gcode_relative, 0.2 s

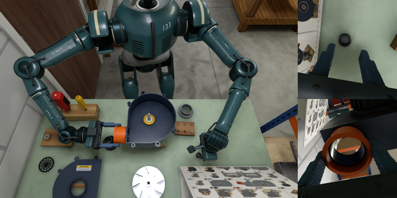R 464 -211 948, 19 98 0, -98 19 1, 74. L 571 158 813, 0 0 -100, -98 18 0, 43. Base. Camera 704 -116 1635, -49 8 -87, 18 98 -1

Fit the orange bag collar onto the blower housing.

T1 G91 G1 X0.7 Y2.5 Z-0.1 A0.0 B0.0 C0.0 S64.0
